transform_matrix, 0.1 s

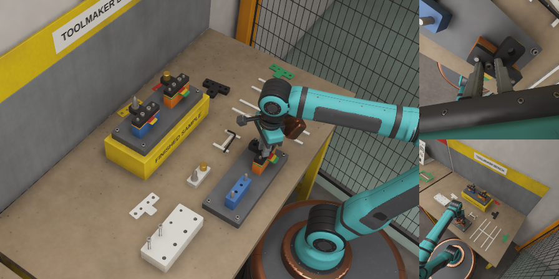R 331 38 108, 0 0 -100, 66 -75 0, 20. Camera 147 1043 1292, 22 -62 -76, -91 -41 7
matrix: 0.753 0.658 -0.005 0.331 0.658 -0.753 0.000 0.038 -0.003 -0.003 -1.000 0.108; gripper: 0.020

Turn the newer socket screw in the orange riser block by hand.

matrix: 0.735 0.678 -0.005 0.331 0.678 -0.735 0.000 0.038 -0.003 -0.004 -1.000 0.107; gripper: 0.026
